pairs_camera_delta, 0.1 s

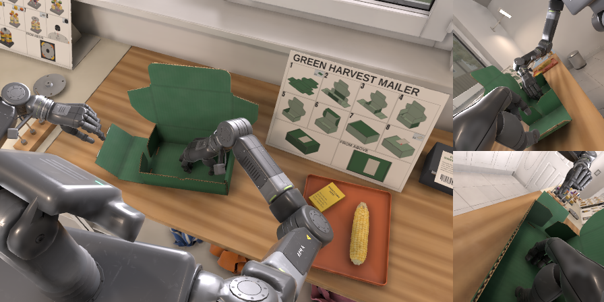R -80 58 1114, 2 56 83, -98 -15 13, 50, tips 15 14 124, 21 79 125, 4 79 125, -12 80 122, -27 82 110. L -374 -36 1060, 48 54 69, -86 16 48, 17, tips 15 -25 125, 15 -69 125, 7 -44 74, -10 -40 66, -21 -39 60. Base. Camera 1728, -3 -56 -83

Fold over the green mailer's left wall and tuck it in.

R: position x=+1 y=+8 z=+9 rotation rx=-0.1 ry=+0.0 rz=-0.3 grip=-4 thumb thumb_x=-3 thumb_y=+6 thumb_z=+0 index index_x=-1 index_y=+2 index_z=+0 middle middle_x=-1 middle_y=+1 middle_z=+1 ring ring_x=+0 ring_y=-1 ring_z=+0 little little_x=+0 little_y=+0 little_z=+0 | L: position x=-4 y=+1 z=+3 rotation rx=-0.6 ry=+0.6 rz=+0.2 grip=+1 thumb thumb_x=+0 thumb_y=+0 thumb_z=+0 index index_x=+0 index_y=+0 index_z=-1 middle middle_x=+0 middle_y=+0 middle_z=+0 ring ring_x=+0 ring_y=+0 ring_z=+0 little little_x=+0 little_y=+0 little_z=+0 | base forward=+0 left=+0 turn_left=+0.0
